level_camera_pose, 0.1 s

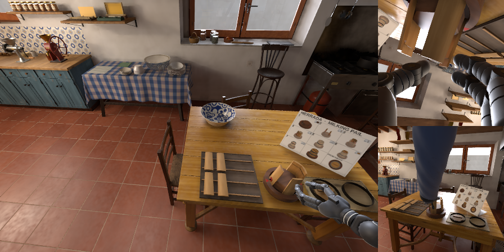R 571 745 380, -19 46 86, -91 24 -33, 35, tips 0 -29 177, 15 29 178, -15 28 178. Base. Camera 1738, 0 66 75, 100 1 0
R643686345481546586409524467035t500500500i500500500m500500500 B500500500

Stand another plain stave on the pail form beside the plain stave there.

R643682346474561575418527450024t500505499i500495500m500495500
